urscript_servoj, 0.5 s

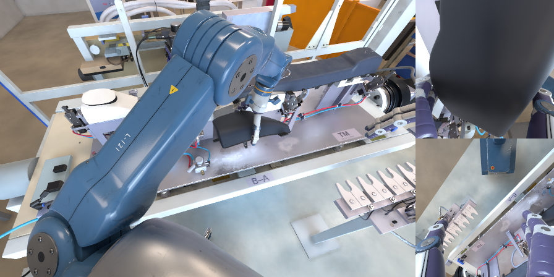R joints 161 0 86 0 -75 -90, 547 -225 455, 0 0 -100, 0 100 0, 126, tips 0 -75 146, 12 74 147, -12 74 147. L joints 130 -14 68 4 -72 48, 599 137 263, -20 12 -97, -77 -63 8, 126, tips 0 84 140, 12 -86 139, -12 -85 140. Torso joints 843. Camera 148 38 748, 54 31 -78, 49 -87 -1
servoj([2.8105, 0.0000, 1.4942, 0.0000, -1.3004, -1.5707]) # right
rq_move(0) # right
set_thumb([0.000, -0.075, 0.146]) # right
set_index([0.012, 0.074, 0.147]) # right
set_middle([-0.012, 0.074, 0.147]) # right
servoj([2.2620, -0.2521, 1.1885, 0.0744, -1.2599, 0.8319]) # left
rq_move(0) # left
set_thumb([0.000, 0.084, 0.140]) # left
set_index([0.012, -0.086, 0.139]) # left
set_middle([-0.012, -0.085, 0.140]) # left
set_torso([0.843])

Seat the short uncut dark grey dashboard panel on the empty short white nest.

servoj([2.8109, -0.0014, 1.4945, 0.0010, -1.2999, -1.5705]) # right
servoj([2.4674, -0.2029, 1.2155, -0.0083, -1.4621, 0.7753]) # left
set_thumb([0.000, 0.057, 0.149]) # left
set_index([0.012, -0.062, 0.149]) # left
set_middle([-0.012, -0.064, 0.148]) # left
